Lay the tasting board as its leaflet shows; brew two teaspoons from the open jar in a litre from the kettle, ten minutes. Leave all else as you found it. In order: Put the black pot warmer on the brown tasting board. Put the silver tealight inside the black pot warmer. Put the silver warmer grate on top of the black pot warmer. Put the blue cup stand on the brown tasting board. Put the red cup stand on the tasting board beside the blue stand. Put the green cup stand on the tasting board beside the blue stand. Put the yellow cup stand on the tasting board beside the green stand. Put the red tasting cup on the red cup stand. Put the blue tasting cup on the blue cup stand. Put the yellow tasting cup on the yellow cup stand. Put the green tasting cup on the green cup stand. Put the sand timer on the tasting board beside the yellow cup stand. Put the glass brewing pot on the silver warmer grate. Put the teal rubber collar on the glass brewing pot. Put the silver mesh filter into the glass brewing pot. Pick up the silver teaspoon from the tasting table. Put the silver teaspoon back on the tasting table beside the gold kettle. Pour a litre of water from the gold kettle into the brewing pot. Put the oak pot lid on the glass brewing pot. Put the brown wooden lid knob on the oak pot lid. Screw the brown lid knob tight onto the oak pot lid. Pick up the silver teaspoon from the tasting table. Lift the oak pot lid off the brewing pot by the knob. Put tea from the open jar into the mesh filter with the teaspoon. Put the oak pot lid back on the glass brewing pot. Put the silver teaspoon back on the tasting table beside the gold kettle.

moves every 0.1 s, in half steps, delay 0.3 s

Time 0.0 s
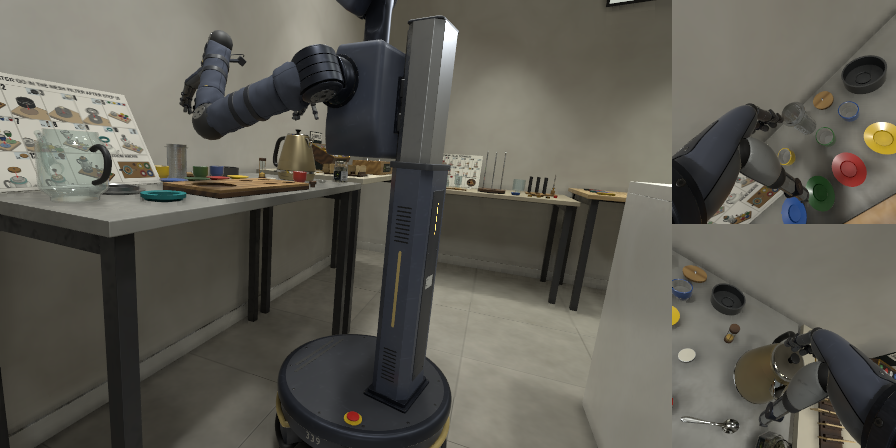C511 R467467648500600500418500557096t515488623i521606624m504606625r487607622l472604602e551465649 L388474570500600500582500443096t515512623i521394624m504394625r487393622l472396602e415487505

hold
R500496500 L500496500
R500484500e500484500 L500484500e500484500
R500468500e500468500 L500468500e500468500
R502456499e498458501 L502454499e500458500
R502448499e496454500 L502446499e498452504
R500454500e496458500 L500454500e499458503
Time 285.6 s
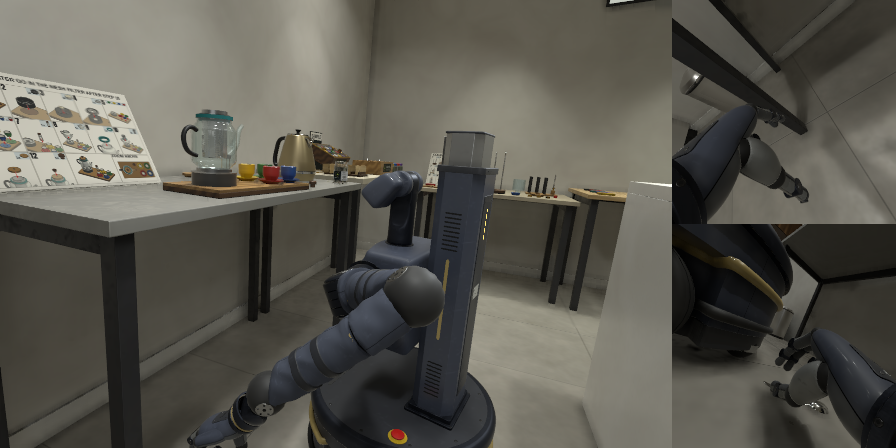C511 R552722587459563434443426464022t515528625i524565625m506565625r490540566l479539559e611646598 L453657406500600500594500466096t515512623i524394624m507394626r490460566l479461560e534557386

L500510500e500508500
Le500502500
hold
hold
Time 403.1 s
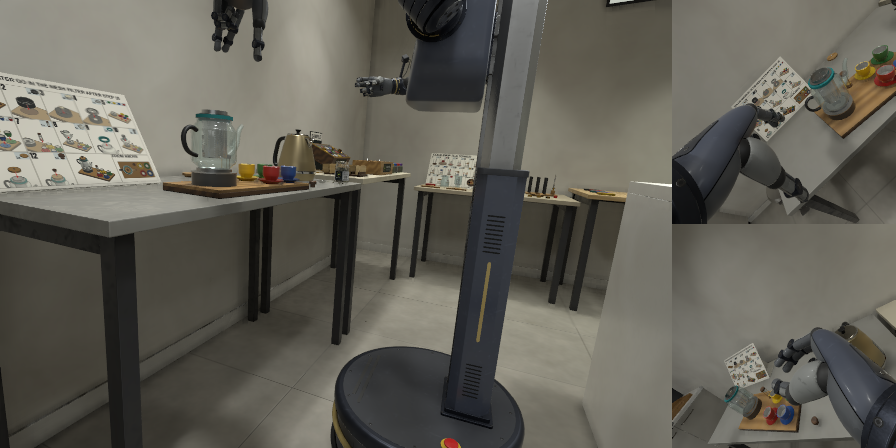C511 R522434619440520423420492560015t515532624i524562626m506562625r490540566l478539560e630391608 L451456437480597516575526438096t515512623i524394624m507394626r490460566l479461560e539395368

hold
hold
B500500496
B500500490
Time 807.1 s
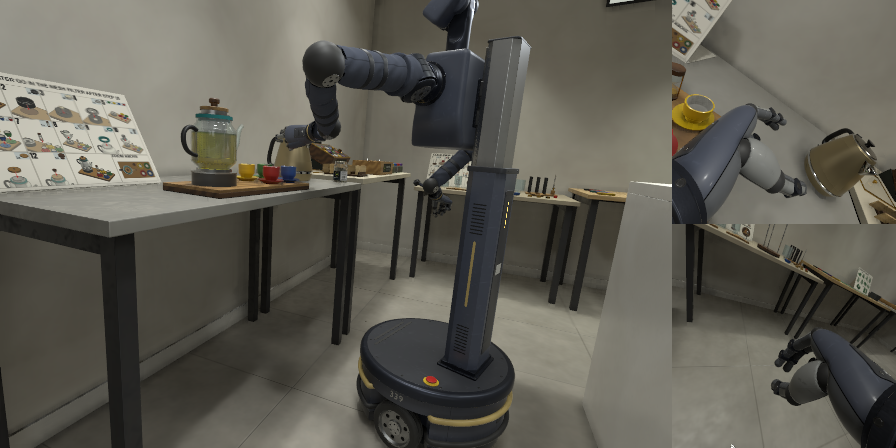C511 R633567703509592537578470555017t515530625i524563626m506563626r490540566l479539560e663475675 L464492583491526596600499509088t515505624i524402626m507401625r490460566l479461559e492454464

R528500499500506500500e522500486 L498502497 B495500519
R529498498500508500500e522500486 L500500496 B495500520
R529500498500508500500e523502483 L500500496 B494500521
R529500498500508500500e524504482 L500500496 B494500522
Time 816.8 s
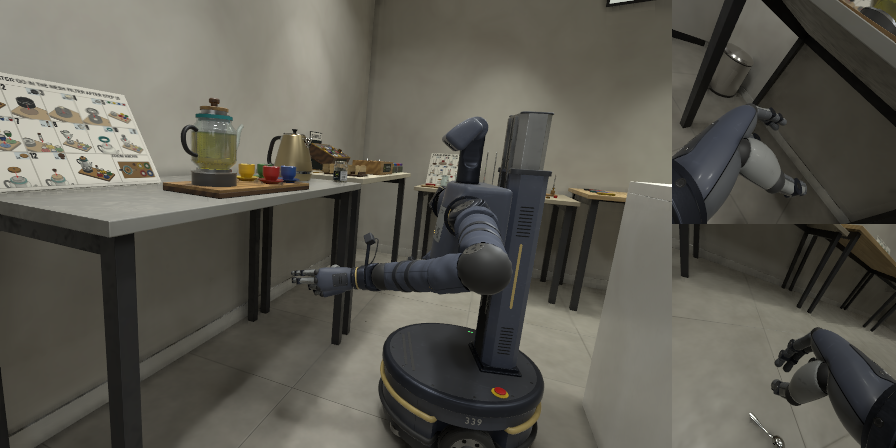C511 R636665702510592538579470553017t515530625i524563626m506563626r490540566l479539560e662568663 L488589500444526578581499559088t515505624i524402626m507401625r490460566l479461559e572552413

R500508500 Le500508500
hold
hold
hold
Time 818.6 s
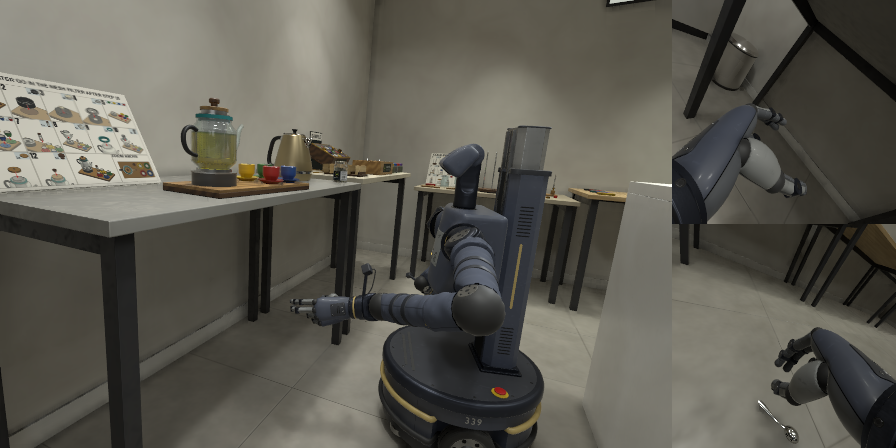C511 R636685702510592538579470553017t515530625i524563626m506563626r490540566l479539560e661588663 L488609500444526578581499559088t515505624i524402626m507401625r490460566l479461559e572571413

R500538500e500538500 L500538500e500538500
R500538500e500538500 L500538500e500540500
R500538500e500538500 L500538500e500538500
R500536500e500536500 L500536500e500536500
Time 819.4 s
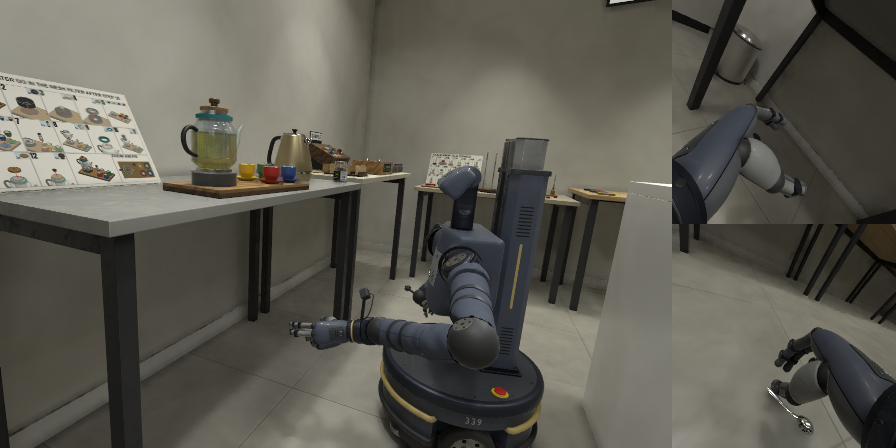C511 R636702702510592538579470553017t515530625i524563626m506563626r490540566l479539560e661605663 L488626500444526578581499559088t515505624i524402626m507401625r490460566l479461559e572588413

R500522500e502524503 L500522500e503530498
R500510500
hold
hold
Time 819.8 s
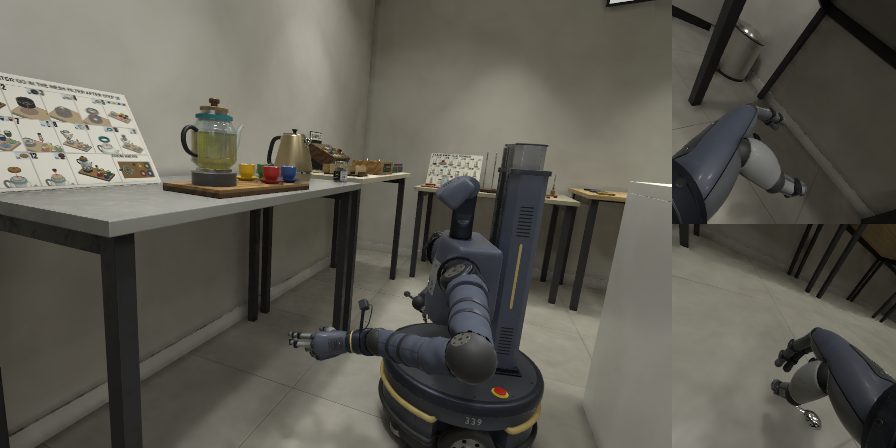C511 R636710702510592537579470553017t515530625i524563626m506563626r490540566l479539560e662614663 L488634500444526578581499559088t515505624i524402626m507401625r490460566l479461559e572598413

hold
hold
R500502500502504496500e501512494
R502506499505508492500e500530488
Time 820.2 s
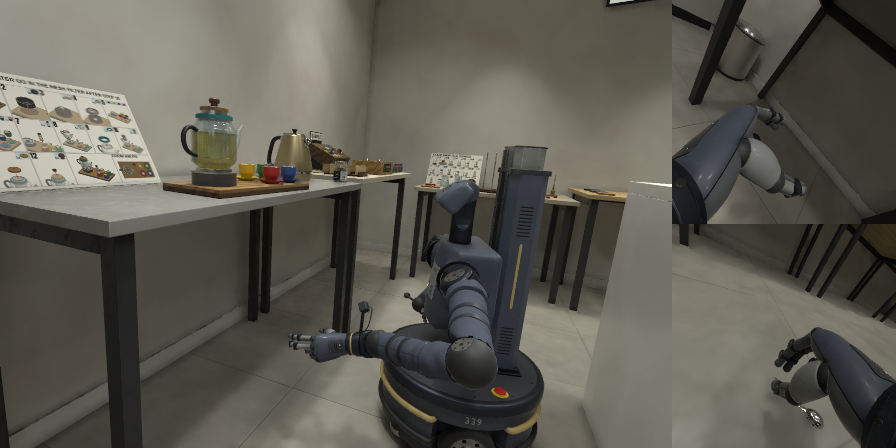C511 R636710702510592538579470553017t515530625i524563626m506563626r490540566l479539560e662614664 L488634500444526578581499559088t515505624i524402626m507401625r490460566l479461559e573598413

R502512499506514487500e494552480
R504516500508518483500e487568472
R504516500511522479500e479576471
R503518498512524478500t500501500m500499500e472578470
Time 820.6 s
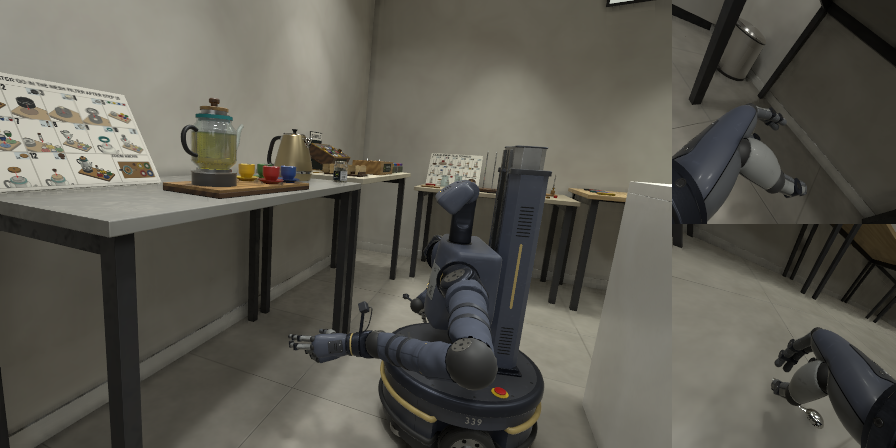C511 R637711702515591539580465549017t515530625i524563626m506563626r490540566l479539560e662617662 L488635500444526578581499559088t515505624i524402626m507401625r490460566l479461559e573598413

R502518499512524478500e466576469
R504518500512522478500i500499500e459572469
R504520500512522478500e453566470
R503520498512524478500e447562472
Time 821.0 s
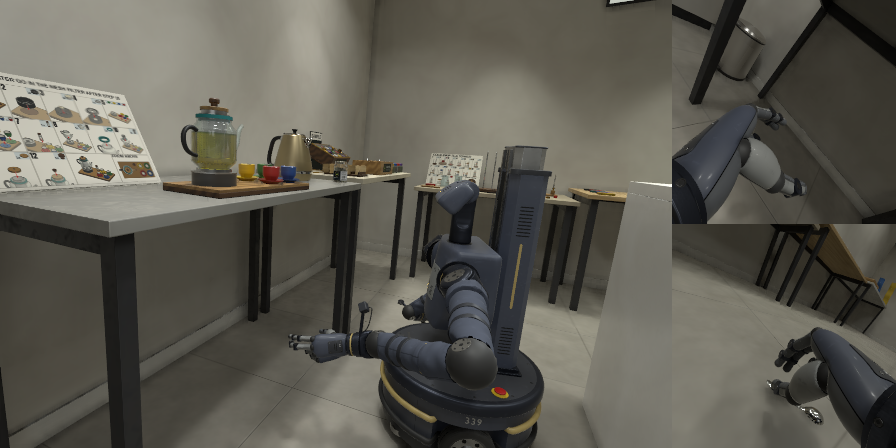C511 R638715702536584542580450532017t515531625i524563626m506563626r490540566l479539560e657633656 L488635500444526578581499559088t515505624i524402626m507401625r490460566l479461559e573598413

R503518501512524478500e441558473
R503520501511522479500e436552477
R506522501508518483500e440540483
R506522501506512487500e449528487
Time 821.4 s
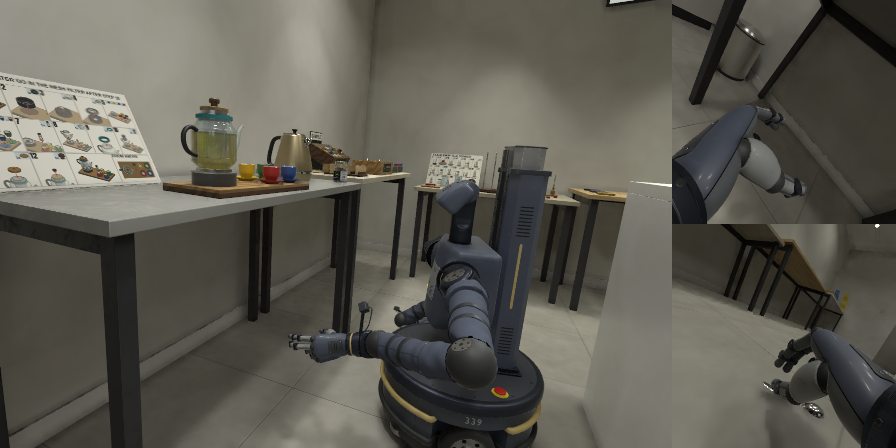C511 R640719702559570540573433510016t515531625i523562626m506562626r490540566l479539560e644651648 L488635500444526578581499559088t515505624i524402626m507401625r490460566l479461559e573598413

R506524501
R506524501
R504518500
R503512501
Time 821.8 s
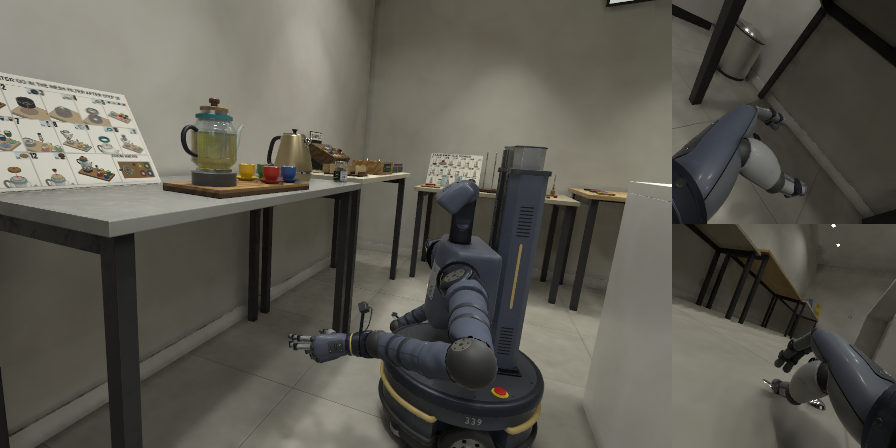C511 R642723702569562536567426500016t515531625i523562626m506562626r490540566l479539560e633658645 L488635500444526578581499559088t515505624i524402626m507401625r490460566l479461559e573598413

hold
hold
R500500500
hold
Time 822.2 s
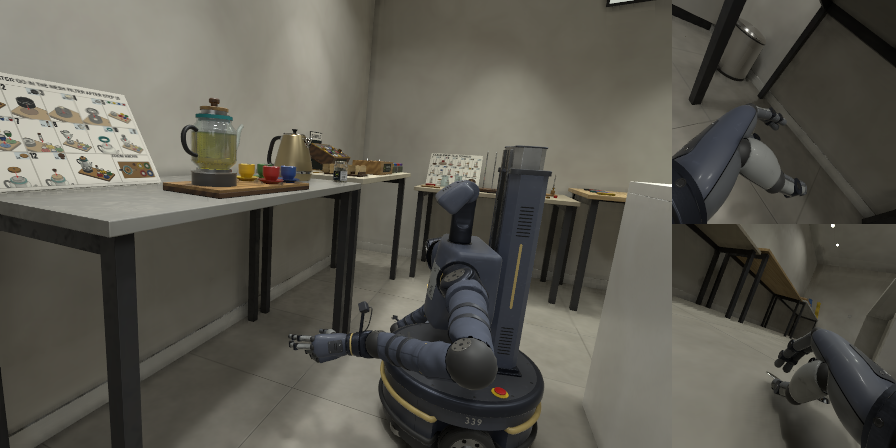C511 R643726702569562537567426500016t515531625i523562626m506562626r490540566l479539560e631659645 L488635500444526578581499559088t515505624i524402626m507401625r490460566l479461559e573598413

hold
R503502501
R504504500
R506506501500502500500
R508508502
R511508503
R511506503
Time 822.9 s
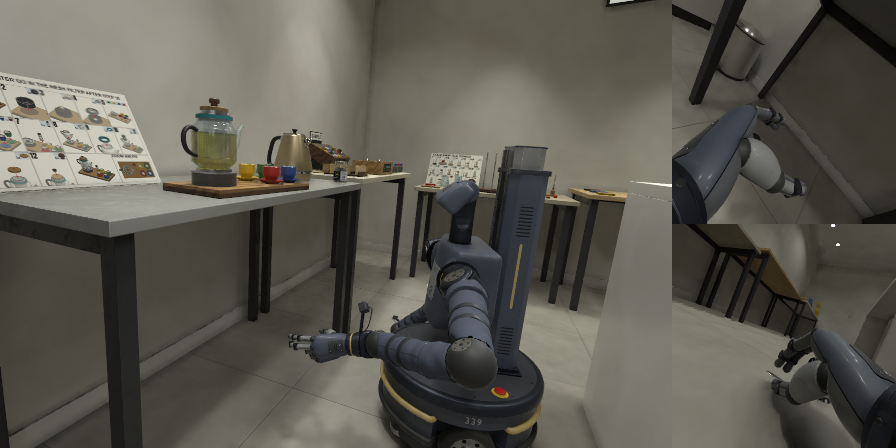C511 R643727702569562537567426500016t515531625i523562626m506562626r490540566l479539560e630659645 L488635500444526578581499559088t515505624i524402626m507401625r490460566l479461559e572598413

R509504504
R508502502
R508500502
R509500504
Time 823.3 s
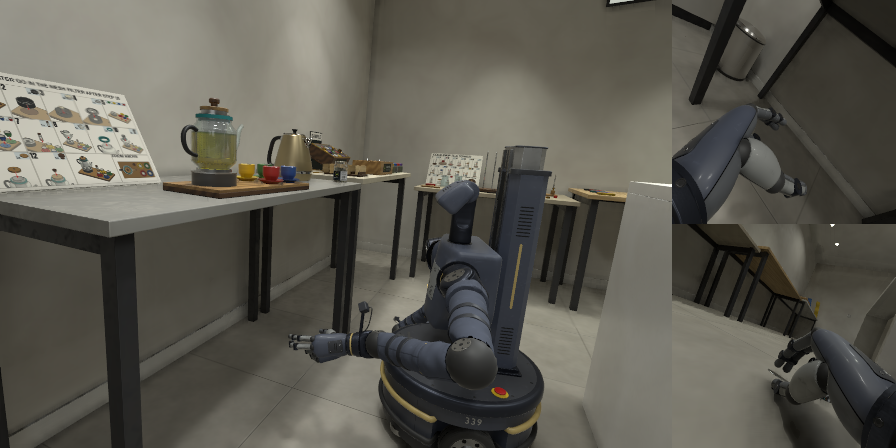C511 R645728703569562536567426500016t515531625i523562626m506562626r490540566l479539560e629659644 L488635500444526578581499559088t515505624i524402626m507401625r490460566l479461559e572598413

hold
R503500501
hold
hold
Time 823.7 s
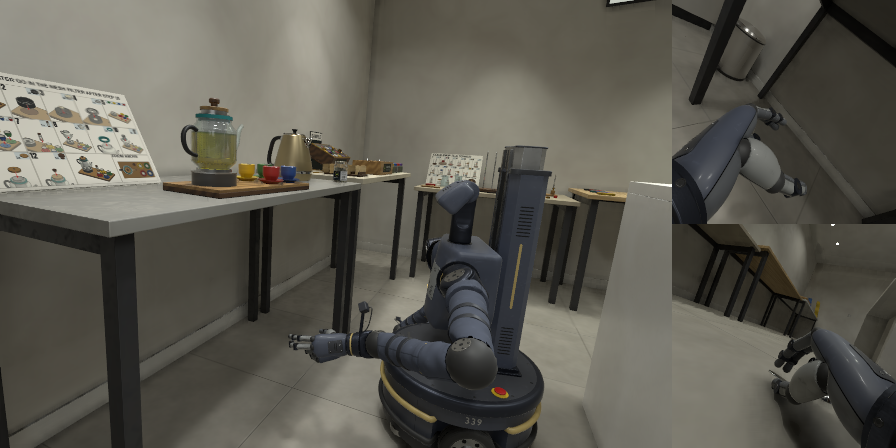C511 R647729703569562536567426500015t515532625i523562626m506562626r490540566l479539560e630659645 L488635500444526578581499559088t515505624i524402626m507401625r490460566l479461559e572598413

hold
R498502501t500503499i500498499m500498499
R496504500t501507498i500495499m500496499r500500498l500500498
Rt501507498r500500497l500500497
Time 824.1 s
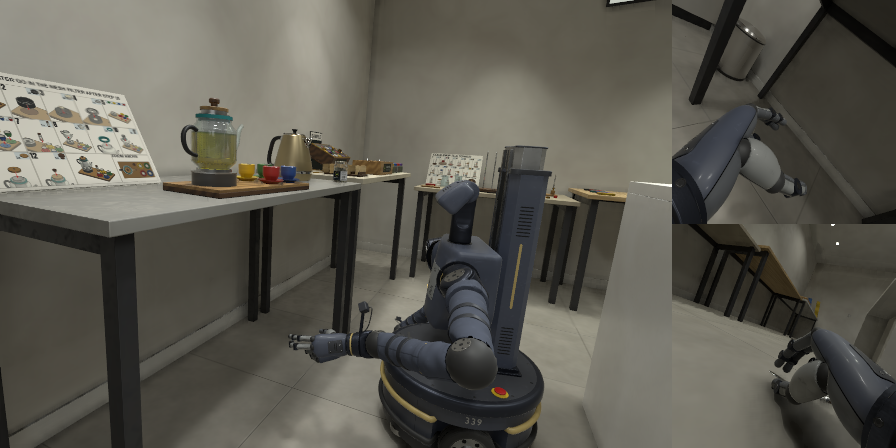C511 R648729703569562536567426500015t515532625i523562626m506562626r490540566l479539560e630659645 L488635500444526578581499559088t515505624i524402626m507401625r490460566l479461559e572598413

Rt500504499i500498499m500499499r500500497
R500500500t499498502i500499501m500498501r500500501l500500501
R497502499t499497501i500501500m500500501
Rt500503499i500498499m500497499r500501500l501500500
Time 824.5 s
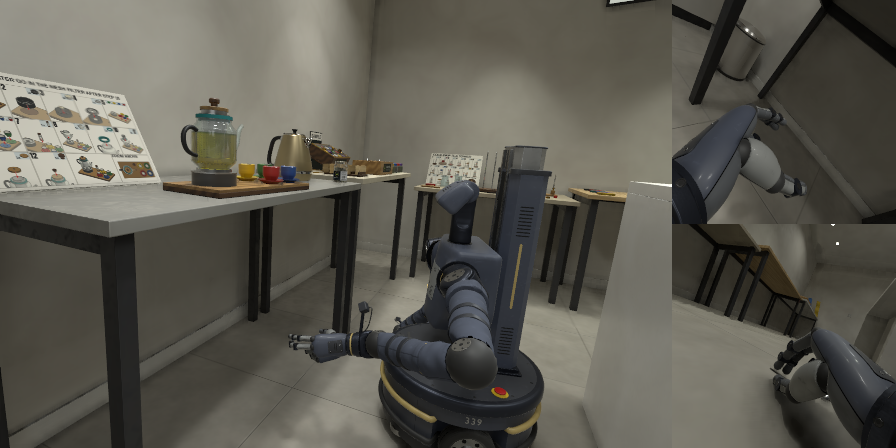C511 R647729703569563536567426500005t516538623i524558625m506559625r490540564l479539558e629659645 L488635500444526578581499559088t515505624i524402626m507401625r490460566l479461559e572598413

Rt500504500i500495500m500495500r500500501l500500501
R500502500t500503501i500498501
Ri500497501m500497501
Rt500504500i500496500m500496500
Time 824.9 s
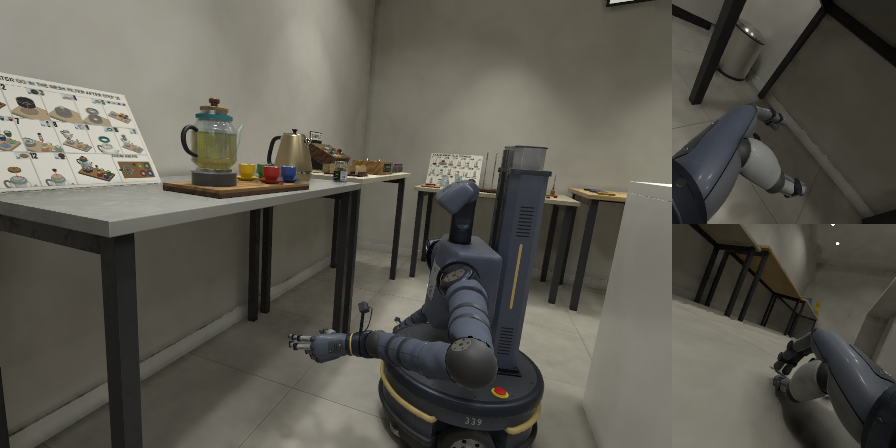C511 R646729703569562536567426500002t515539623i524556625m506556624r490540565l479539558e628659644 L488635500444526578581499559088t515505624i524402626m507401625r490460566l479461559e572598413

Rt500503499i500497499m500498499
Rt501508497i499495498m500496498r500501498l501500498
Rm500496498r500500497
Rl501500497
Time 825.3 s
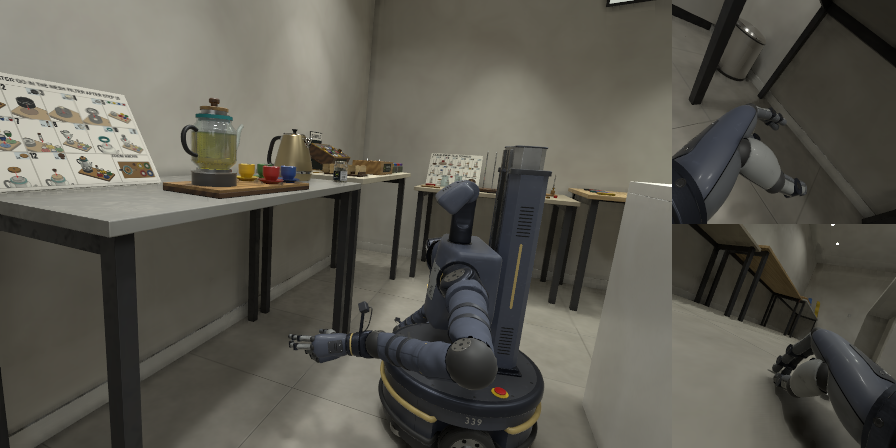C511 R646730703569562536567426500000t515541624i524552626m506552625r490540566l478539560e628659644 L488635500444526578581499559088t515505624i524402626m507401625r490460566l479461559e572598413

Rr500500497
Rl500500498
R500498500t500503499i500499499m499499499r500500499l500500499
Rt500498500i500503500m500503500r500500502l500500502
R502496499t500492501i501508501m500509501l500500502
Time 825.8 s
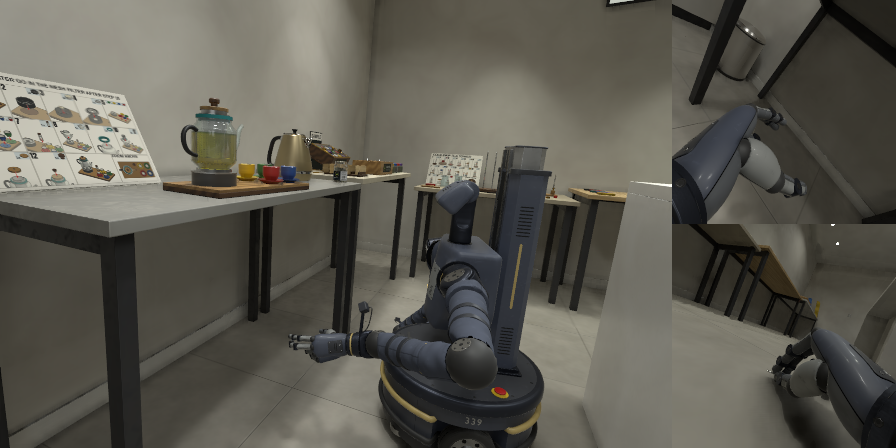C511 R646730703569562536567426500000t515543624i524551625m507551625r491540562l479539556e628659644 L488635500444526578581499559088t515505624i524402626m507401625r490460566l479461559e572598413

R502494499t500494501i500505501m500506501
R501496502502498499500t500492500i500507500m500508500r500500502l500500502
R500498500t500495500m500504500
Rr499500502
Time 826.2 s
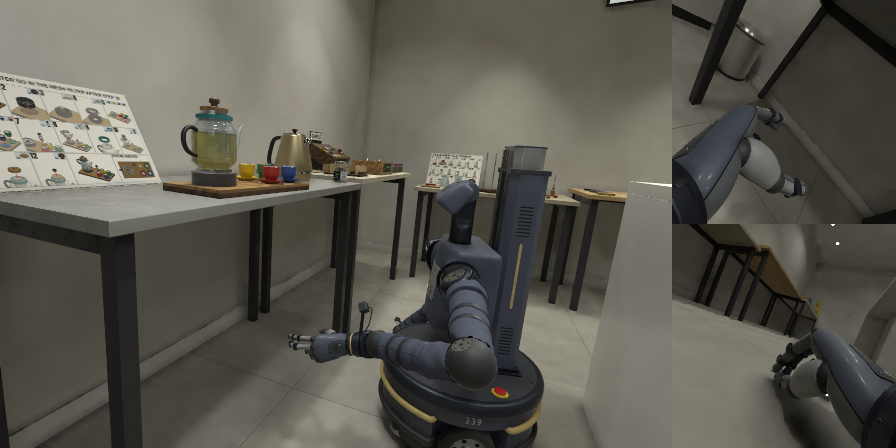C511 R647729703569562536567426500000t515540624i524554625m506554625r491540563l479539557e629659644 L488635500444526578581499559088t515505624i524402626m507401625r490460566l479461559e572598413

R500500500
hold
hold
hold
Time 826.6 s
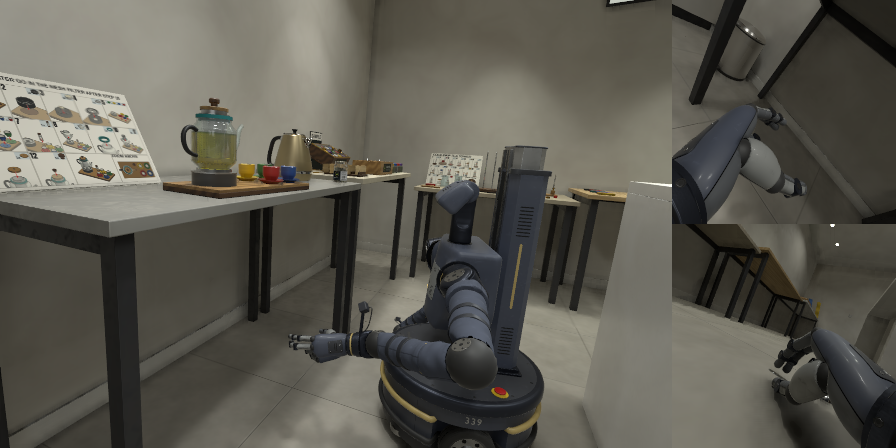C511 R647728703569562537567425500014t515532624i524561625m506561625r490540566l479539559e630659644 L488635500444526578581499559088t515505624i524402626m507401625r490460566l479461559e572598413

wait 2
R503500501
R504500502499502503500
R506500501
R506500501
R507502500
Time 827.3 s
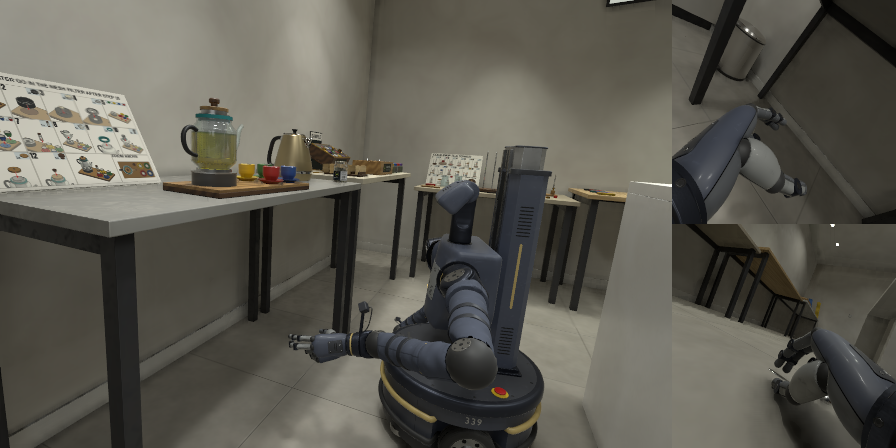C511 R647729703569562537567425500014t515532624i524561625m506561625r490540566l479539559e630659644 L488635500444526578581499559088t515505624i524402626m507401625r490460566l479461559e572598413

R508500502
R507500503
R504500502
R503500501
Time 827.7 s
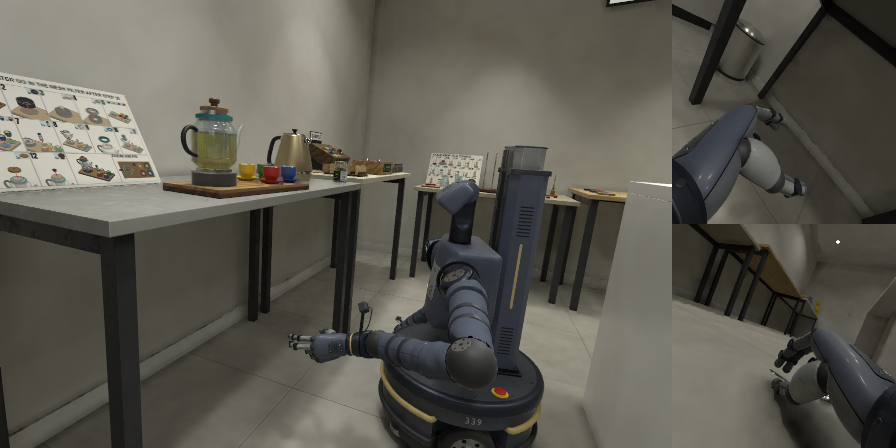C511 R648729704569563536568426500014t515532624i524561625m506561625r490540566l479539559e631659645 L488635500444526578581499559088t515505624i524402626m507401625r490460566l479461559e572598413

hold
hold
Rt499499500
hold
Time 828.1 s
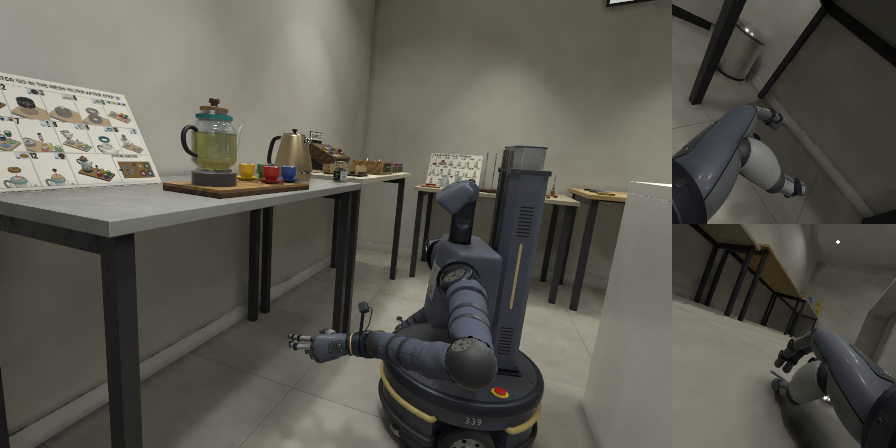C511 R649729704569563536568426500014t515532624i524561625m506561625r490540566l479539559e631659645 L488635500444526578581499559088t515505624i524402626m507401625r490460566l479461559e572598413

Rt500502500i500498500m500498500
R499502498t500504499i499499500m500498499r500500499
R497502499t501507498i499498499m500497498r500500497l500500497
Rt500506498i499498499m500497498l501500497
Rt500500501i501498501m500498501r500500501l500500501
R498502501t499499502
R497504499t500497502i501500501m500502502
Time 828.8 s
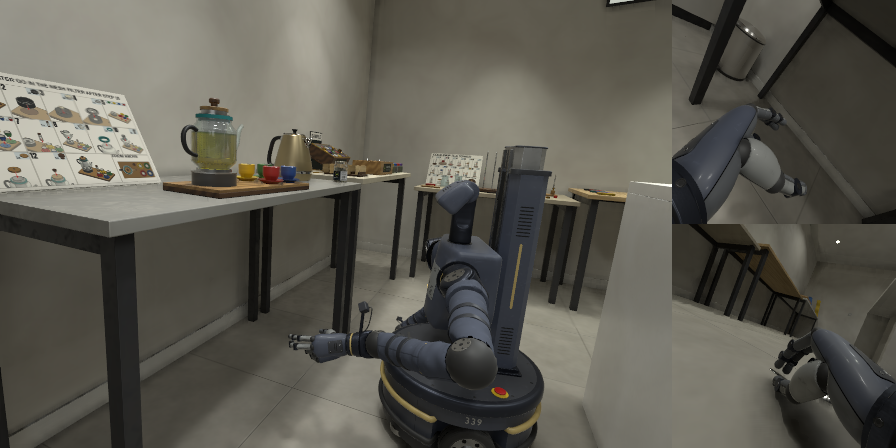C511 R649729704569563536568426500007t516537623i523559624m506559624r490540564l478539558e630659645 L488635500444526578581499559088t515505624i524402626m507401625r490460566l479461559e572598413

Rt500503499i499498499m500498499r500501500l501500500
Rt500503500i500495500m500496500r500500501l501500500
R498502501t500504500i500495500m500495500
Ri500495500m500496500
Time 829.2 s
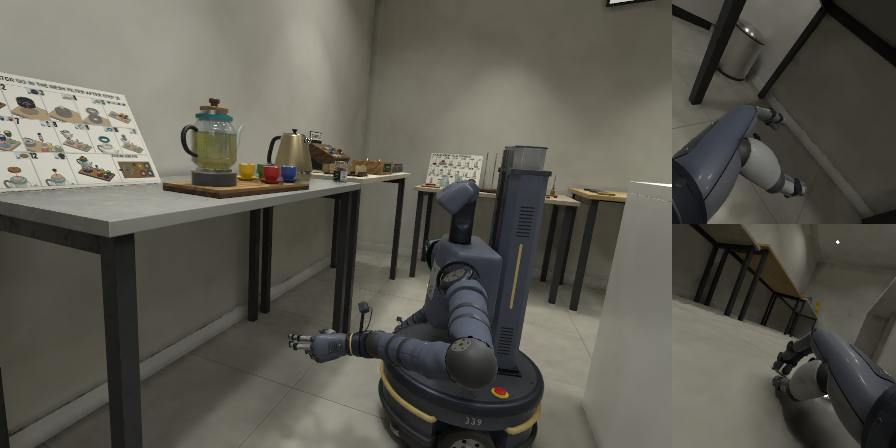C511 R649729704569563536567426500006t515537624i524558626m506558625r490540566l478539559e630659645 L488635500444526578581499559088t515505624i524402626m507401625r490460566l479461559e572598413

Rt500504500i500496500m500496500
Rt500503499i499497499m500498499r500500499
Rt500507497i499495498m499496498r500500497l500500498
Rt500508497i499495498m499496498
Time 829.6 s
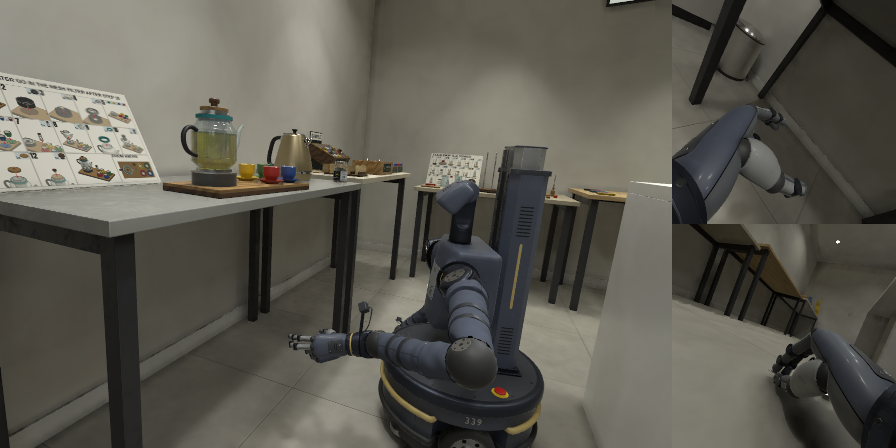C511 R648730704569563536568426500000t515541624i524552626m507553625r490540566l479539559e629659645 L488635500444526578581499559088t515505624i524402626m507401625r490460566l479461559e572598413

Rr500500497l501500497
Rr500500497
Rt501506498
Rt501503499i499499499m500499499r500500499
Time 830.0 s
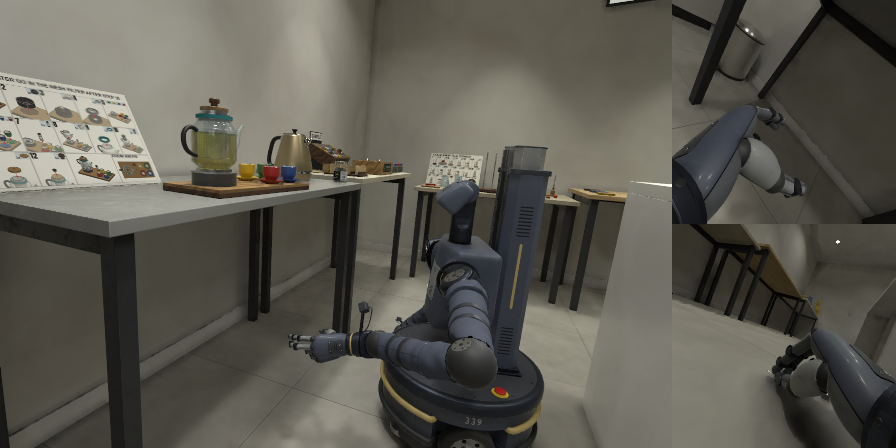C511 R648730704569563536568426500000t515543624i524550625m506551625r490540564l479539558e629659645 L488635500444526578581499559088t515505624i524402626m507401625r490460566l479461559e572598413

R499498498t500498500i500503500m501504500r500500502l500500502
Rt500494501i501506500m501506501r500501504
R500500500i500506500m500506501
Rr500500502l500500502
Rt500496500i499504500m500504500r500500501
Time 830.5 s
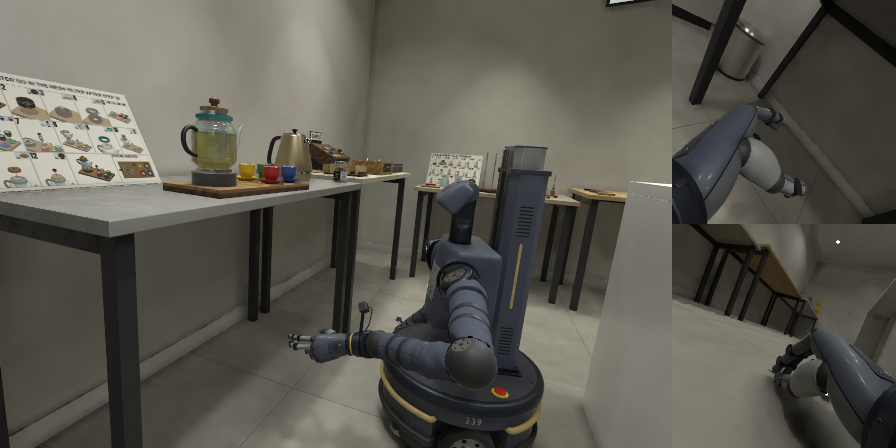C511 R648730704569563536568426500000t515542624i524552625m506553624r490539563l479539557e629659644 L488635500444526578581499559088t515505624i524402626m507401625r490460566l479461559e572598413

R500498500499498498500t500496500
R499494498t500494500i500503500m500503500
R496494498t500494500i500503500m500503500
R494496499t500497500m500502500
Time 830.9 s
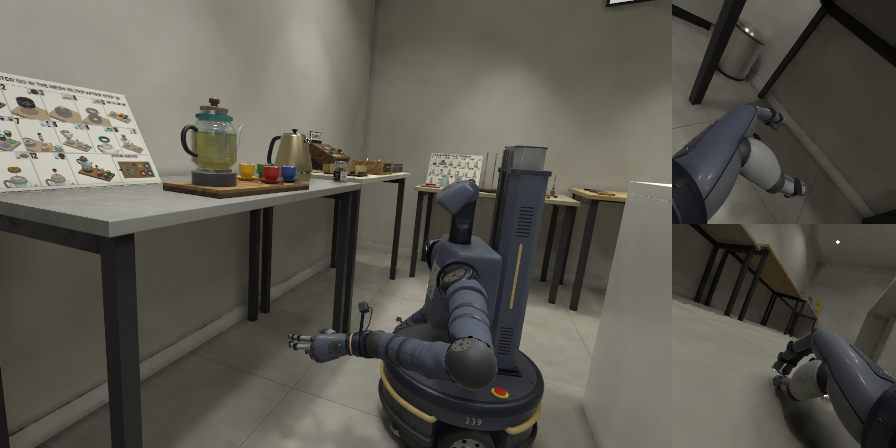C511 R648729704569563536567426500008t515536624i523559625m506559625r490540566l479539559e629659644 L488635500444526578581499559088t515505624i524402626m507401625r490460566l479461559e572598413

R492498498
R491498496
R493500497
Rt500501500
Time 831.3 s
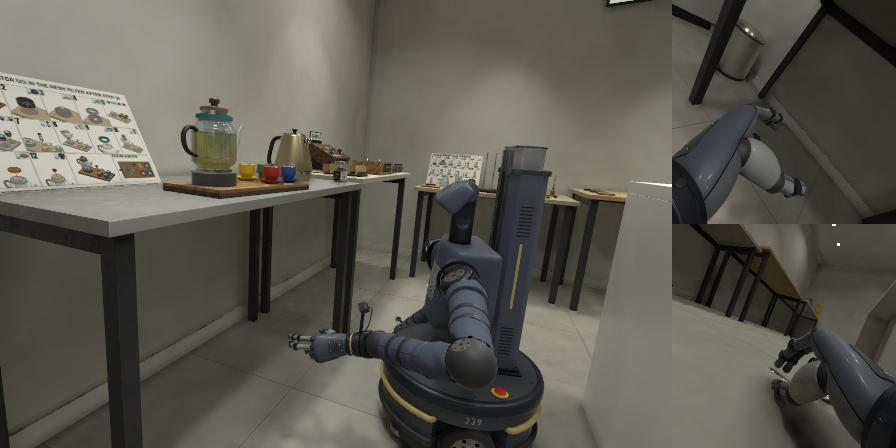C511 R647729703569562537567426501015t515531624i523561625m506562625r490540566l479539559e630659644 L488635500444526578581499559088t515505624i524402626m507401625r490460566l479461559e572598413

R500500500
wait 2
R500498500499498503500
R503498501497496507500t500499500i500501500m500501500
R504496502494490513500
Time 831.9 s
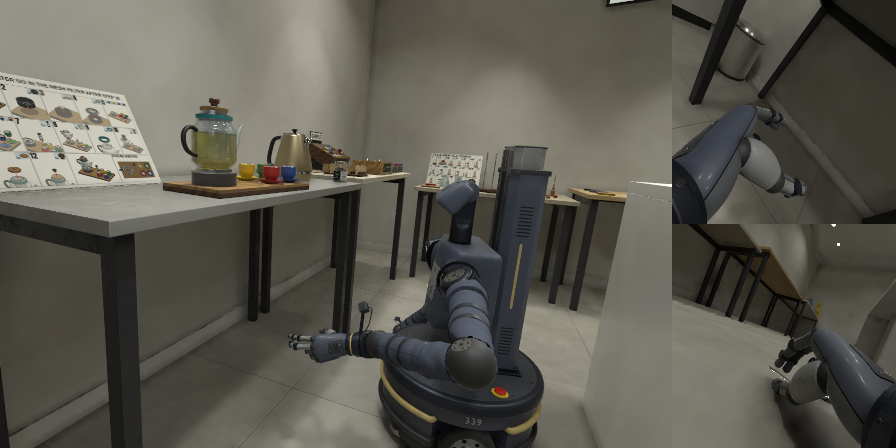C511 R646728703569562537567426501015t515532624i523562625m506562625r490540566l479539559e630659644 L488635500444526578581499559088t515505624i524402626m507401625r490460566l479461559e572598413

R504494502493486519500t500498500i500502500m500501500
R506492501491486523500m500501500
R506492501492484524500t500498500m500502500
R506492501492484524500t500499500m500501500
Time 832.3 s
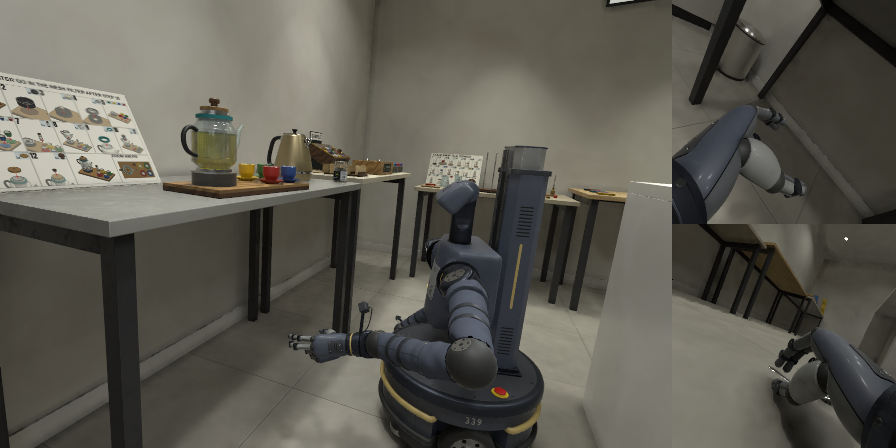C511 R646728703562568538572431507016t515531624i523563625m506563625r490540566l479539559e639656644 L488635500444526578581499559088t515505624i524402626m507401625r490460566l479461559e572598413

R506494501492484524500t500499500i500501500m500501500
R507494503491484523500m500501500e553460502
R507494503492486521500t500499500i500501500
R502494503493490516500
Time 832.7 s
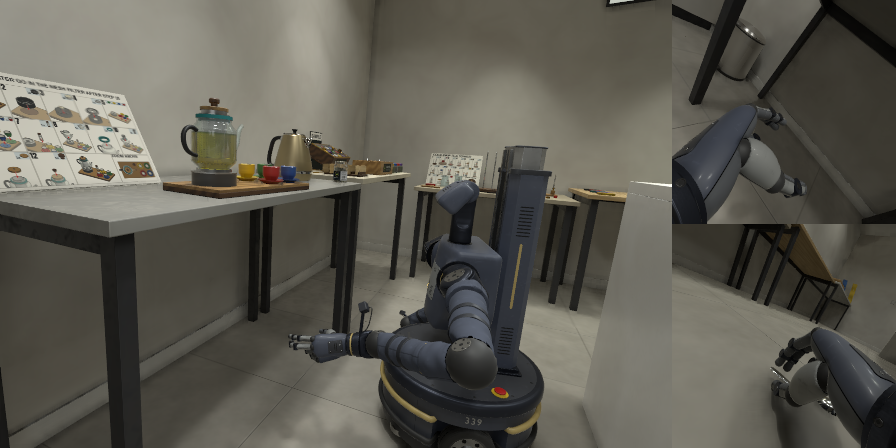C511 R647727703547579539581444518019t515529624i523564625m506564625r490540566l479539559e650650643 L488635500444526578581499559088t515505624i524402626m507401625r490460566l479461559e572598413

R501496502495494510500
R500498500499496506500
hold
hold
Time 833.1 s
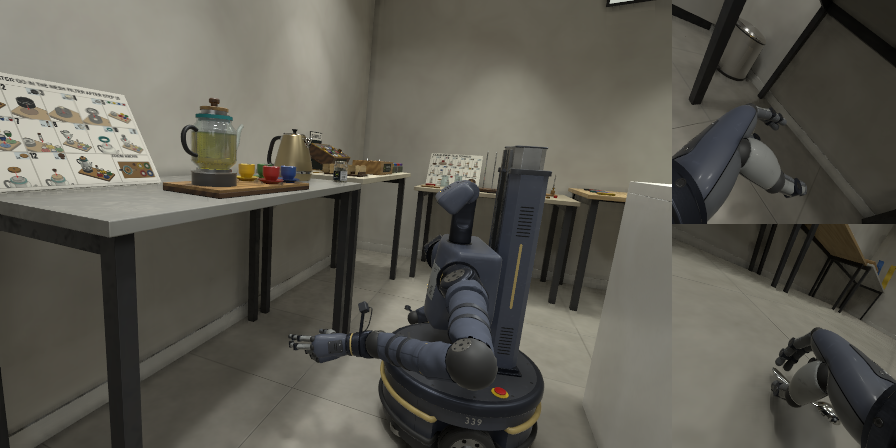C511 R647726704529588538586459530021t515529624i523565625m506565625r490540566l479539559e661642643 L488635500444526578581499559088t515505624i524402626m507401625r490460566l479461559e573598413

hold
R500500500500504496500
R500502500502508492500i500501500
R498504501503514486500t501505499i500499500m500498499r500500499
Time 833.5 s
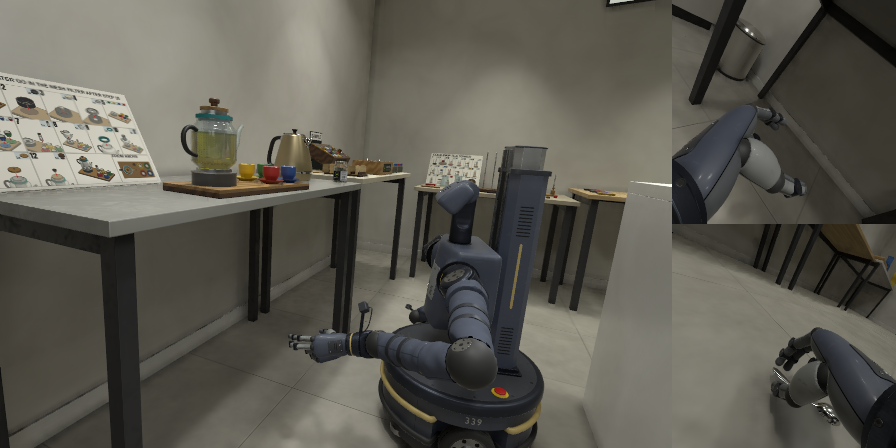C511 R647726704527588538586460531021t515528624i523565625m506565625r490540566l479539559e661642643 L488635500444526578581499559088t515505624i524402626m507401625r490460566l479461559e573598413

R496504500503518479500t500502500m500498500r499500500
R494504502506522475500t501503500i500499500m500498500r500500499
R494506502506522475500t500500501i500498500r500500501
R494506502506522475500t500502500i500499500m500499500r500500499
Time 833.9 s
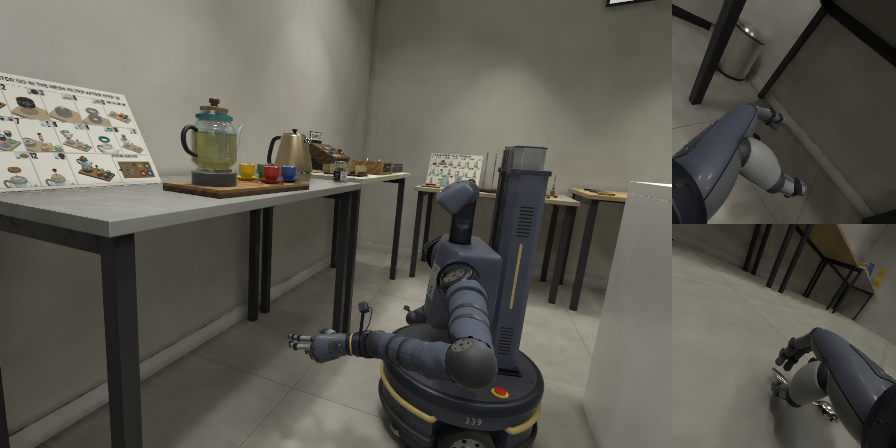C511 R647726704540584536584451522018t515531624i523564625m506564625r490540566l479539559e655647644 L488635500444526578581499559088t515505624i524402626m507401625r490460566l479461559e573598413

R495506503506524475500t500501500i500498500m500499500r500500501
R495506503506524475500t500503499i500499500m500498500r500500499
R496506500506522475500t500505499i500498500m500497499r500501498l500500498
R498506501505518478500t500501500i500501500m500499500r500501500l500500501
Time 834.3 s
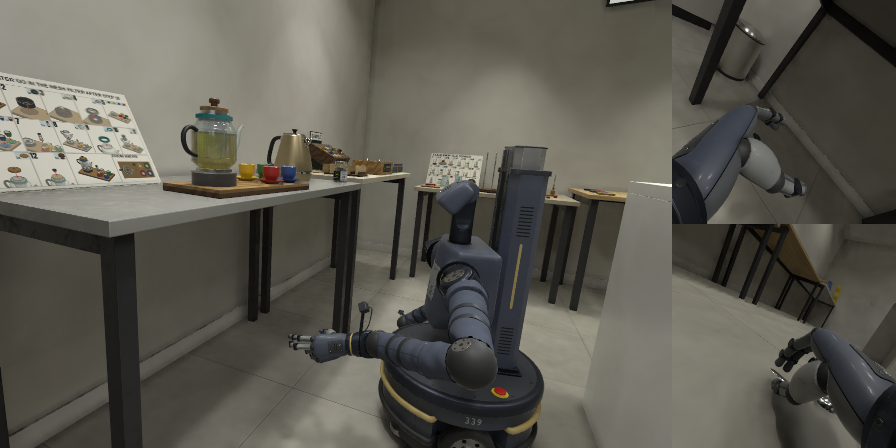C511 R647727704561573531576435505015t515532624i523563625m506563625r490540566l479539559e639655646 L488635500444526578581499559088t515505624i524402626m507401625r490460566l479461559e573598413

R501506502504514483500t500504499i500499499m500498499r500500499l500500499
R503506501t500498500i500501500m500501500r500499501l500500501
R506506501501502497500t500502500i500498500m500499500r500500499l500500499
R508504502t500503499i500498500m500498500r500500497l501500497
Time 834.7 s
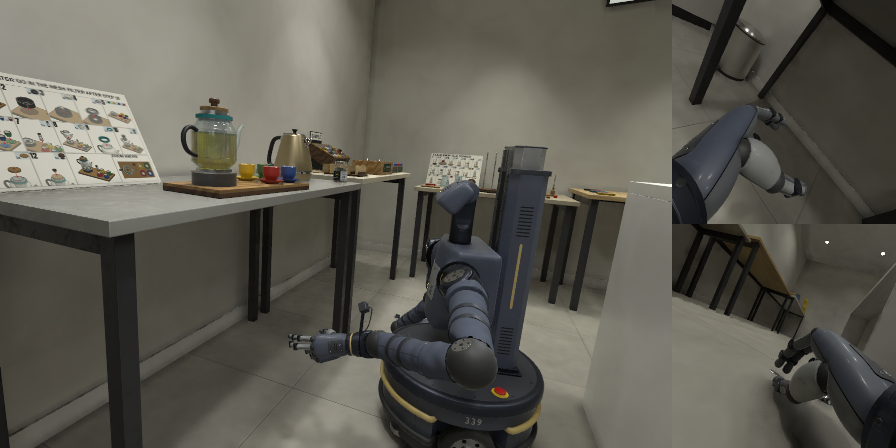C511 R647728704575562525565424494011t515535624i523562625m506561625r490541565l478539559e623659647 L488635500444526578581499559088t515505624i524402626m507401625r490460566l479461559e573598413

R510502501l501501497
R510502501t500497501i500499501m500500501r500500502l500500502
R508500502t500499500i500501500m500501500r500500503l500500503
R507500500t500503499i500499499m500498499r500501500l501500500
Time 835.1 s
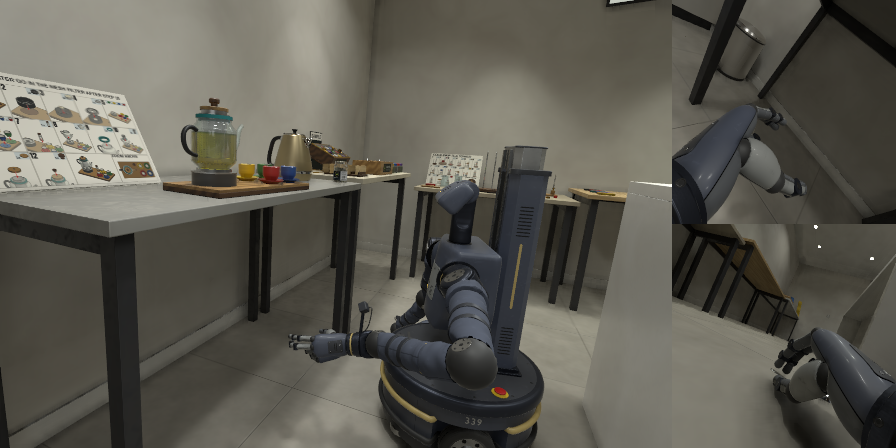C511 R649729705576560524563423492006t515538623i523560625m506559624r490540563l479539556e615659648 L488635500444526578581499559088t515505624i524402626m507401625r490460566l479461559e573598413

R507500500t500498501i500499500m500501500r500500501l500500501
R506500501m500501501
hold
R503500501
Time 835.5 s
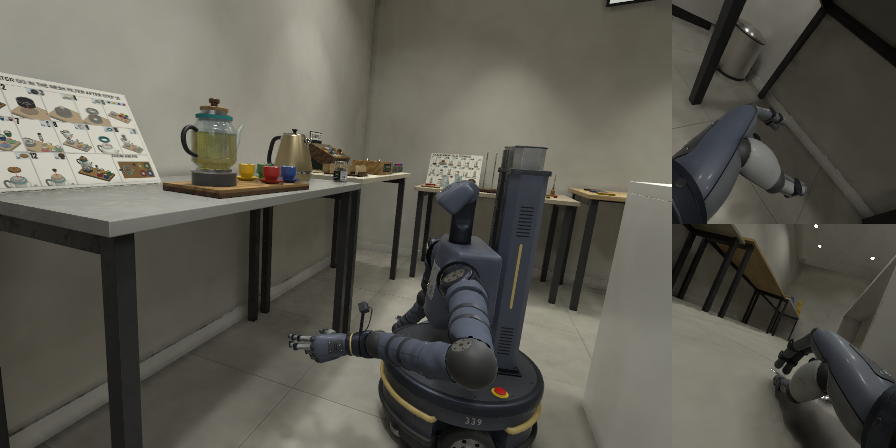C511 R650729705576560524563423492005t515538623i523559624m506558624r490541564l479539558e616659648 L488635500444526578581499559088t515505624i524402626m507401625r490460566l479461559e573598413

hold
hold
hold
R500500500498500501500
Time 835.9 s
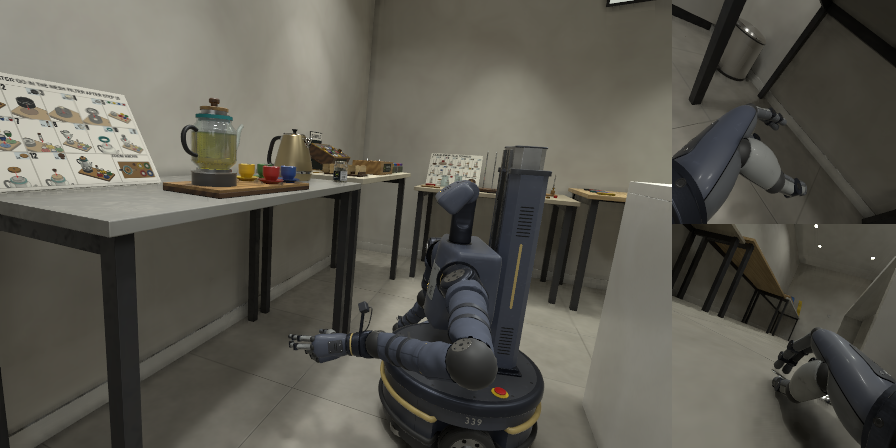C511 R651729705576560524563423492010t515535624i523559625m506560625r490540566l478539560e616659648 L488635500444526578581499559088t515505624i524402626m507401625r490460566l479461559e573598413

R500500500499500506500
R502500499499500513500
R504498500497500518500
R506498501498500523500
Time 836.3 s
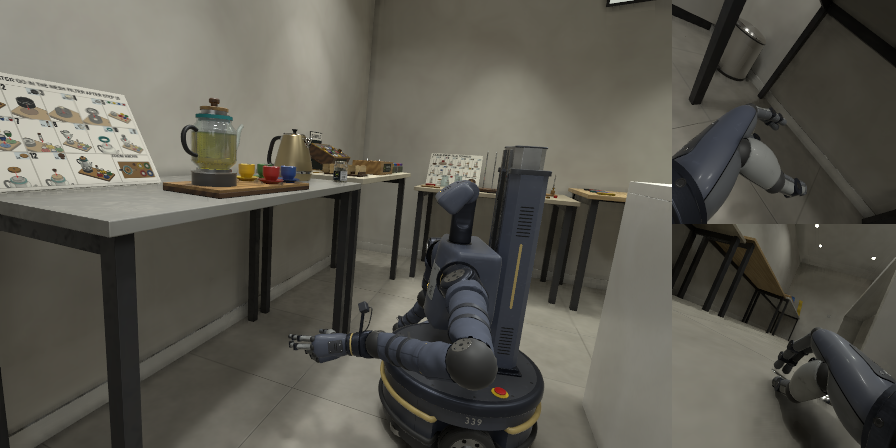C511 R651729705576561523564423493009t515535624i523559625m506560625r490540566l478539560e617659648 L488635500444526578581499559088t515505624i524402626m507401625r490460566l479461559e573598413

R506498501498500523500
R506500501498500523500
R504500500497500518500
R502500499497500511500
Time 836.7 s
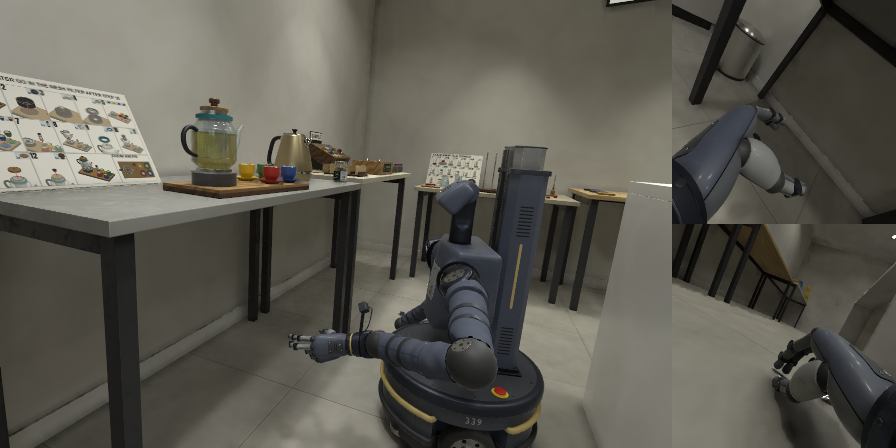C511 R651729705566572522574433494009t515535624i523559625m506560625r490540566l478539560e629657648 L488635500444526578581499559088t515505624i524402626m507401625r490460566l479461559e573598413

R500500500499500506500
hold
hold
Rt499504500i500496500m500495500
